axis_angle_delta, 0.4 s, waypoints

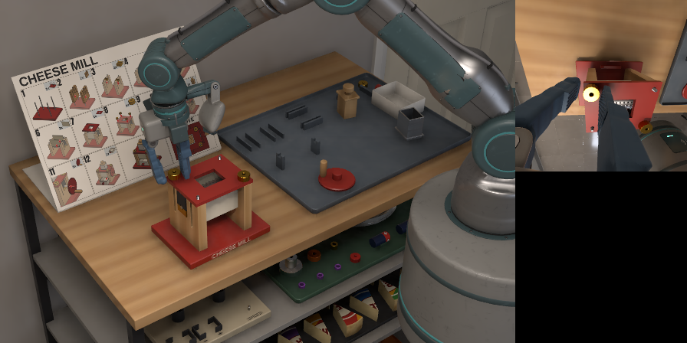R 468 419 154, -3 -10 -99, -21 -97 10, 35. Base. Camera -759 1073 1165, 67 -46 -59, -56 -83 1

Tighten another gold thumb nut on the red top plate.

position: 0.6 0.2 -0.1; rotation: -0.01 -0.02 1.00 21.9
base: 0.0 0.0 0.0
